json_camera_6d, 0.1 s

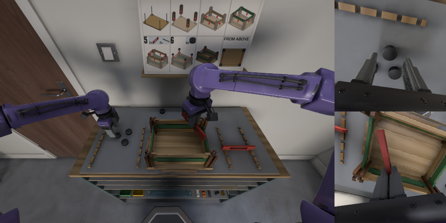R 107 47 503, 1 69 72, -89 34 -31, 7. L -275 97 631, 0 69 73, 1 -73 69, 52. Base. Camera 591, 0 -69 -72
{"right": {"position": [0.107, 0.047, 0.503], "rotation": [0.462, 0.637, -0.617, -0.887, 0.339, -0.314], "gripper": 0.007}, "left": {"position": [-0.275, 0.097, 0.631], "rotation": [-1.000, -0.007, 0.007, 0.010, -0.725, 0.689], "gripper": 0.052}, "base": [0.000, 0.000, 0.000]}

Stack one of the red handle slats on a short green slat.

{"right": {"position": [0.039, 0.054, 0.501], "rotation": [0.293, 0.689, -0.663, -0.956, 0.211, -0.203], "gripper": 0.000}, "left": {"position": [-0.276, 0.097, 0.631], "rotation": [-1.000, -0.006, 0.007, 0.009, -0.725, 0.689], "gripper": 0.052}, "base": [0.000, 0.000, 0.000]}
